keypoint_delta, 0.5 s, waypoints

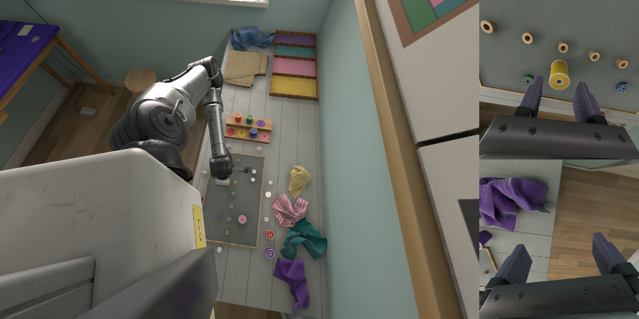R 194 667 -345, 0 100 0, 20 0 -98, 94. L -67 729 189, 0 100 0, -6 0 -100, 48. Head 79 69. Camera 815, 0 93 36, 100 0 0

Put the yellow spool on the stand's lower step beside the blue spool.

R500500500 L500530500502499523499499477
